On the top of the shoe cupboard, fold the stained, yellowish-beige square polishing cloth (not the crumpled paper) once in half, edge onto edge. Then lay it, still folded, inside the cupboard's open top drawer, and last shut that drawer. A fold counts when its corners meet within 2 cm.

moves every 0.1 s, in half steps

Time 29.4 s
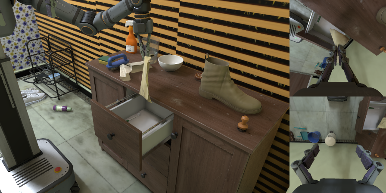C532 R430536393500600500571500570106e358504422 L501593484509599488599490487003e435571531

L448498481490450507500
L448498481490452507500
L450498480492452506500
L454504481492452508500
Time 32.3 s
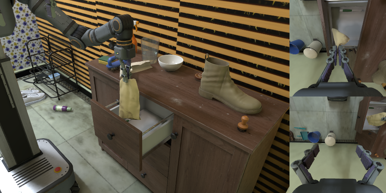C532 R430536393500600500571500570106e358504422 L482614471503600494571502570003e423587525

L498498501
R492508501e502512499 L496506502e501508497
R492520501e502526499 L496518502e501522497
R492538501e502540499 L496536502e500538496
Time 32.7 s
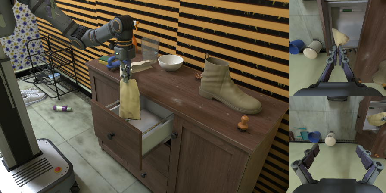C532 R430537393500600500571500570106e358505422 L482615471503600494571502570003e423588525

R493556503e493534505 L497552499e498550496
R493566503e494536507 L497564499e497558497
R490564502e493542505 L497562499e498560496
R490562502e498556501 L498560501e498560496
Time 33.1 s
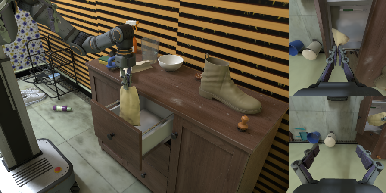C532 R431546393500600500571500570106e357510423 L482625471503600494571502570003e423596525

R492560501e501564497 L498558501e500560496
R492558501e503566497 L498554501e500558496
R494558501e503566497 L497556499e500558496
R492556501e503564497 L496554500e500556496
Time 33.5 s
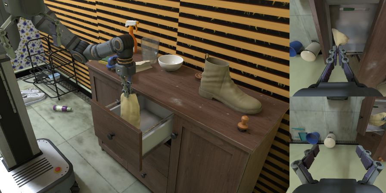C532 R430556393500600500571500570106e357519423 L482635471503600494571502570003e423606525

R492556501e503564497 L496554500e500558496
R492552501e504572494 L496550502e501556497
R493540503e510586489 L498538501e505550496
hold
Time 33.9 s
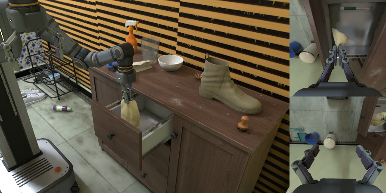C532 R430564393500600500571500570106e357530423 L482643471503600494571502570003e423615525

hold
R492504501
hold
hold
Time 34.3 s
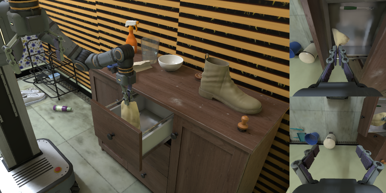C532 R430566393500600500571500570106e358534422 L482644471503600494571502570003e423617525

hold
L498508501502498499500
L502518504506498499500
L511532510512498497500
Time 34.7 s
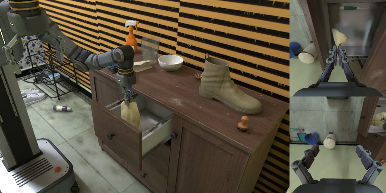C532 R430566393500600500571500570106e358534422 L482645471503600495571501571003e423617524

L521540517518498496500
L533542531522500490500
L542542541522500486500
L548540551522500481500
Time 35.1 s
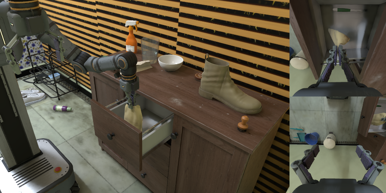C532 R430566393500600500571500570106e358534422 L487652475506600505570492571003e422618521

L550542555523500477500
L549548553526500474500
L546556550530500469500
L542564547533500466500
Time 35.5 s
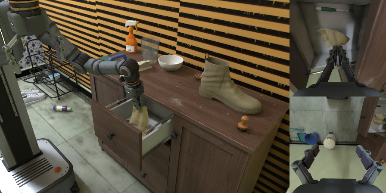C532 R430566393500600500571500570106e358534422 L496660483518597518568474569003e421619521

L541570543534500463500
L541572543536500462500
L540574542534500463500
L538574542531502467500
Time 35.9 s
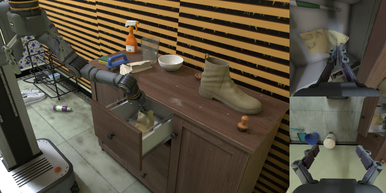C532 R430566393500600500571500570106e358534422 L502672490535587536561450562003e416623517

L537574540527502471500
L537572540520502476500
L536572539515502480500
L534568538509502485500
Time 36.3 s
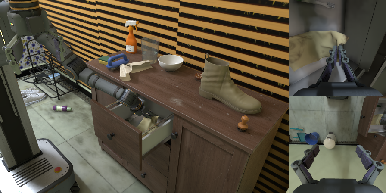C532 R430566393500600500571500570106e358534422 L509685497546576547553435554003e415622512

L534564538505502487500
L530554535500504489500
L528544534496504491500
L521530528494504492500
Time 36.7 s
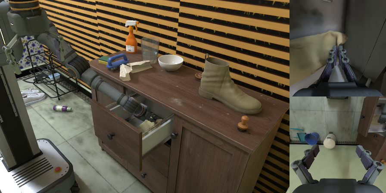C532 R430566393500600500571500570106e358534422 L515695502551572547550431552003e420618508

L516518521492504492500
hold
hold
hold
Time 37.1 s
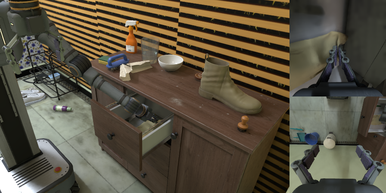C532 R430566393500600500571500570106e358534422 L517698505554572544549431553003e421617509

L496496502
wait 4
L496494502
hold
hold
L494492502500502500510
L494490502499502498523
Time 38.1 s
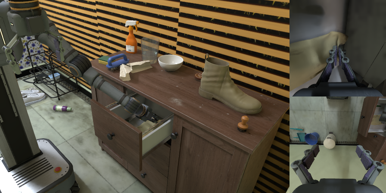C532 R430566393500600500571500570106e358534422 L517698505554572544549431553003e421617509

L496488502
L496488502
L496484500
L495478498502500499500
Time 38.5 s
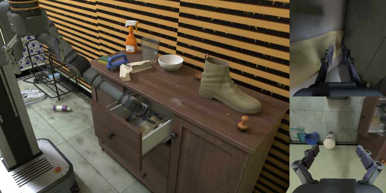C532 R430566393500600500571500570106e358534422 L517696505555572543549431553026e419619511

L489462494
L480448485501498502500
L461434467491498510500
L443426449482500523500
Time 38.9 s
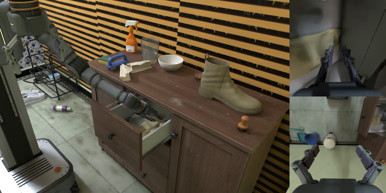C532 R430566393500600500571500570106e358534422 L515690503554573543549432554026e416622516

L430422435472500532500
L422420427468502538500
L422416425468500538500
L421410428470500537500
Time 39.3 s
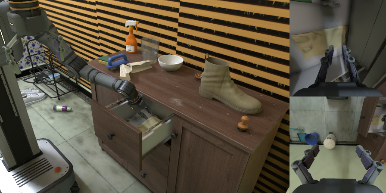C532 R430566393500600500571500570106e358534422 L503677492540587531560450563026e414624522

L421402430472500536500
L422396431471500534500
L423392433471502534500
L424394435472502532500
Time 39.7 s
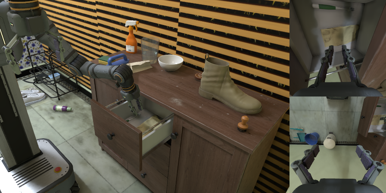C532 R430566393500600500571500570106e358534422 L491662481523596516567472569026e416623523

L432408444474502526500
L446426456478500520500
L465452474
hold
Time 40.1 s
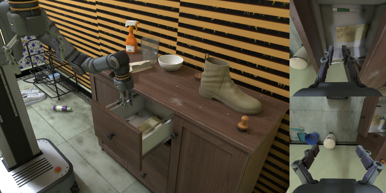C532 R430566393500600500571500570106e358534422 L482649473512599504570489571026e419621523

hold
L497496499499500503500
hold
hold
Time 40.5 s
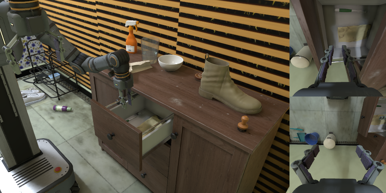C532 R430566393500600500571500570106e358534422 L481648473510599503570491571026e419620523

L505518502498500501493
L512544503497500503482
L525582507
L533610512495500504474
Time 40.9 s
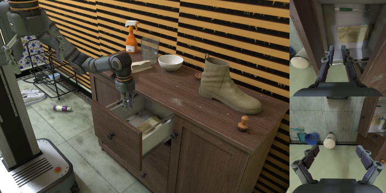C532 R430566393500600500571500570106e358534422 L483654473508600502570493571018e419620523

L537628514
L537636514496500502500
L533638516
L531636515
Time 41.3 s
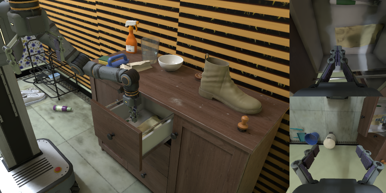C532 R430566393500600500571500570106e358534422 L490676475506600500570496571000e419621521

L523622512
L515602509
L506572504
L501548502
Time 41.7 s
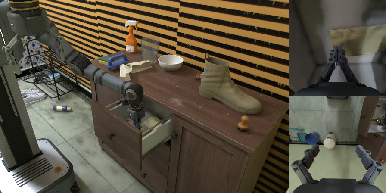C532 R431566393500600500571500570106e358534422 L493694477506600500570496571000e420619515

L496526502
hold
hold
hold
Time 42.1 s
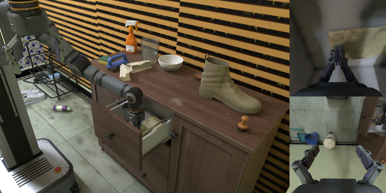C532 R430566393500600500571500570106e358534422 L493697477507600500570495571000e420619514

hold
hold
hold
L499498498
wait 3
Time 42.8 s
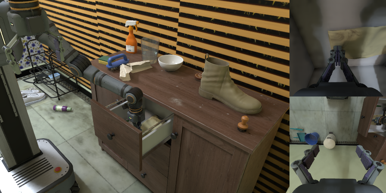C532 R430566393500600500571500570106e358534422 L493698477507600500570495571000e420619514

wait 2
L498498501
L498500501
L498500501
L498502501
hold
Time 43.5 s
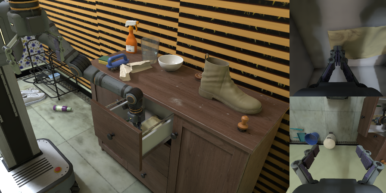C532 R430566393500600500571500570106e358534422 L494698477507600500570495571000e420619513

L498500501
L496500502
L496500500
L491502495
